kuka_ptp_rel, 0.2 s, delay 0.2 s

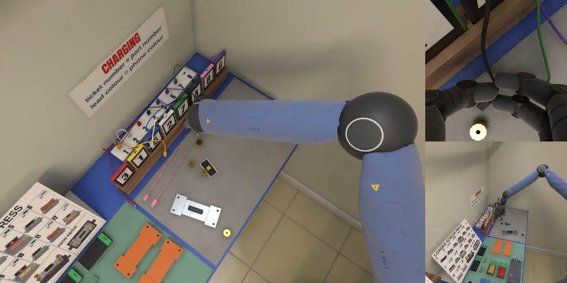R joints -4 120 -47 88 -40 13 -90, 374 -1074 853, -3 -31 -95, -100 1 3, 0, tips 0 -10 159, 15 7 161, -15 5 160. Torso joints 596. Base. Camera 427 -610 1880, -8 -35 -94, -98 19 1

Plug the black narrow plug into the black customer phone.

PTP_REL {A1 0.11, A2 -0.10, A3 -0.46, A4 0.22, A5 0.41, A6 -0.31, A7 -0.31}
GRIP(0.2)
